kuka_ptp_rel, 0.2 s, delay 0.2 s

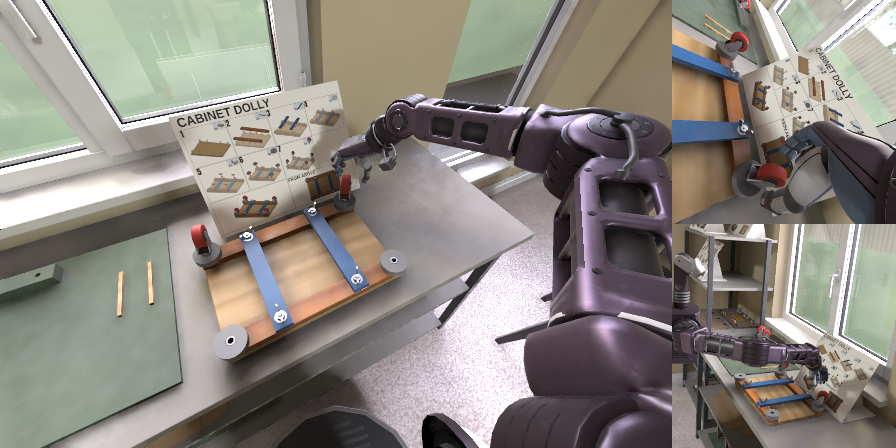R joints 99 48 -109 83 105 -40 -25, 601 -188 154, 14 -7 -99, 62 78 4, 50, tips 13 9 104, 18 70 106, 4 71 106, -11 71 102, -23 73 92. Torso joints 579. Base. Head -15 49. Camera 126 -24 557, 63 -17 -75, -26 -97 0

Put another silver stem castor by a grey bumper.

PTP_REL {A1 -0.08, A2 0.08, A3 0.06, A4 -0.08, A5 0.14, A6 -0.01, A7 -0.23}
GRIP(50.0)
SET_base({forward 0.0, left 24.6, turn_left 1.17})
